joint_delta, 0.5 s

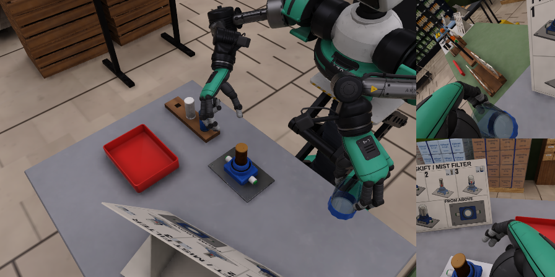R joints 70 52 -50 121 -116 63 -104, 515 -47 168, -1 64 -77, 100 1 0, 64, tips 15 8 124, 24 87 125, 6 87 125, -10 40 66, -21 39 60. L joints 152 51 -128 110 90 -108 124, 470 310 213, 0 0 -100, -17 -99 0, 47, tips 16 -13 124, 24 -75 125, 6 -74 125, -10 -43 56, -22 -42 50. Torso joints 205. Base. Camera 904 468 809, -36 -57 -74, -82 57 -5

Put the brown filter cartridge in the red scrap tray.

R493452468485437495529501t500500500i500500499m500500500r500500500l500500500 L500500500500501500500485t505454485i497524494m500522492r500500500l500500500 B500500500
